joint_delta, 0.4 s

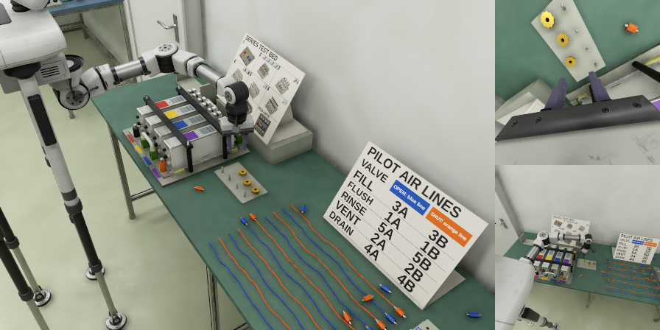R joints 1 98 92 81 82 90 28, 682 -390 135, 0 0 -100, -94 33 0, 42. Torso joints 674. Base. Camera 53 -1466 1082, 41 65 -64, 85 -53 1

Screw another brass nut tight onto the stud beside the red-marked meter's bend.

R521445539460548452324500 B500500500
